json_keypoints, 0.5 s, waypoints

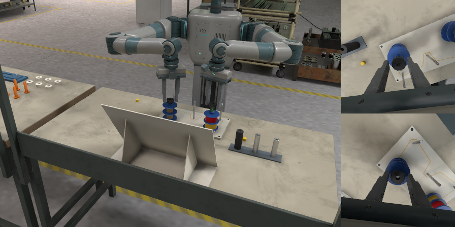R 586 -150 126, 0 0 -100, -41 91 0, 47. L 629 56 150, 0 0 -100, -43 -90 0, 47. Base. Camera 1898 99 787, -86 -16 -48, -19 98 2
{"right": {"points": [585.6, -149.3, 246.0, 599.4, -180.3, 126.1, 571.9, -118.8, 126.0]}, "left": {"points": [629.0, 56.4, 269.8, 614.5, 26.2, 149.8, 643.3, 86.6, 149.8]}, "base": [0.0, 0.0, 0.000]}

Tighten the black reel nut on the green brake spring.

{"right": {"points": [585.3, -149.7, 246.4, 619.0, -148.0, 126.4, 551.7, -151.5, 126.3]}, "left": {"points": [628.3, 56.5, 269.8, 649.5, 30.6, 149.8, 607.3, 82.5, 149.8]}, "base": [-0.1, 0.0, 0.000]}
